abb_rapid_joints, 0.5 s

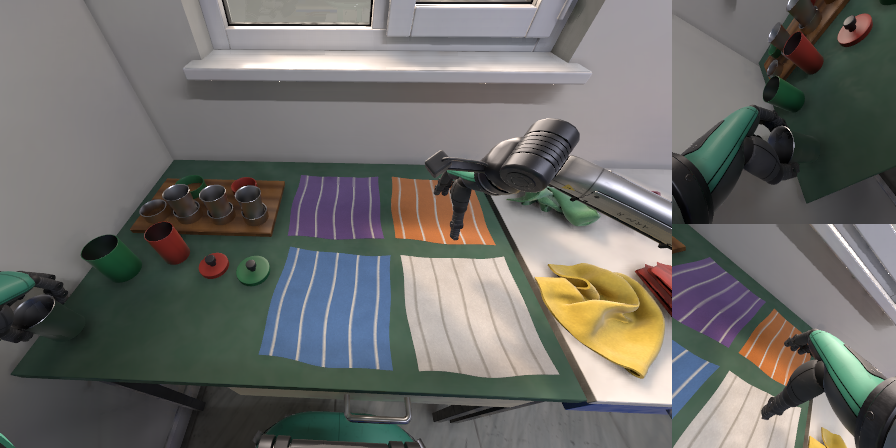R joints 57 60 -53 123 -136 79 -125, 495 -199 943, 0 0 -100, 100 0 0, 96, tips 15 -12 123, 21 106 124, 4 106 125, -13 107 122, -28 104 102. L joints -41 30 54 128 52 -64 -18, 289 524 869, 0 24 -97, -100 0 0, 49, tips 15 -15 124, 24 -79 126, 6 -78 125, -10 -41 57, -22 -41 52. Torso joints 259. Base. Camera 130 3 1309, 66 3 -75, 4 -100 0
T_ROB_R: MoveAbsJ [56.6,60.2,-53.5,122.6,-135.5,78.7,-125.0], vmax, fine, tool0;
T_ROB_R: g_MoveTo 96.0;
T_ROB_R: Set_thumb [14.9,-12.0,123.1];
T_ROB_R: Set_index [21.1,105.6,124.2];
T_ROB_R: Set_middle [3.9,106.2,125.3];
T_ROB_R: Set_ring [-12.6,106.7,121.6];
T_ROB_R: Set_little [-28.2,104.4,102.2];
T_ROB_L: MoveAbsJ [-41.2,30.3,53.6,128.0,52.3,-64.1,-18.4], vmax, fine, tool0;
T_ROB_L: g_MoveTo 48.6;
T_ROB_L: Set_thumb [15.0,-14.5,124.3];
T_ROB_L: Set_index [24.3,-78.7,125.6];
T_ROB_L: Set_middle [6.3,-77.5,125.4];
T_ROB_L: Set_ring [-9.8,-41.3,56.7];
T_ROB_L: Set_little [-21.5,-41.0,51.9];
Set_torso [258.6];
Set_base [0.0,0.0,0.0];

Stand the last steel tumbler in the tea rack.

T_ROB_R: MoveAbsJ [56.6,60.1,-53.5,122.5,-135.6,78.6,-125.0], vmax, fine, tool0;
T_ROB_L: MoveAbsJ [-37.2,41.9,58.8,129.7,56.7,-74.7,-9.0], vmax, fine, tool0;
T_ROB_L: g_MoveTo 33.6;
T_ROB_L: Set_thumb [17.1,-41.4,118.5];
T_ROB_L: Set_index [22.9,-63.4,122.6];
T_ROB_L: Set_middle [6.3,-64.2,122.2];
T_ROB_L: Set_ring [-10.2,-43.7,55.5];
T_ROB_L: Set_little [-21.4,-41.6,51.3];
Set_base [-0.1,0.0,0.0];
